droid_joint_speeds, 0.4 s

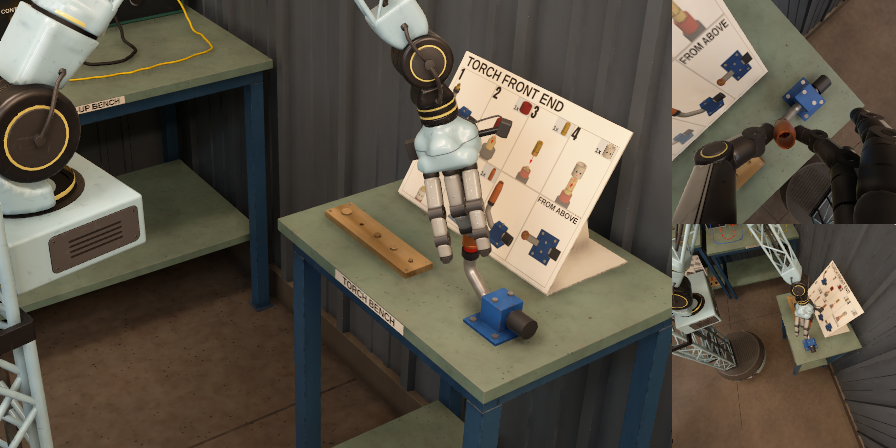R joints 4 37 -26 115 10 16 113, 645 -323 1017, 16 -30 -94, -82 -57 3, 22, tips 0 -24 175, 30 95 176, 0 22 177, -30 95 177. Torso joints 617. Base. Camera -516 -1257 1880, 59 63 -51, 74 -68 1

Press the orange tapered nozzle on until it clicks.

[-0.03, 0.06, -0.03, -0.04, 0.00, 0.03, 0.02, 0.95, 0.000, 0.000, 0.000, 0.000, 0.000, 0.000, 0.000, 0.000, 0.000, 0.000, 0.000, 0.000, 0.000, 0.000, 0.000, 0.000]
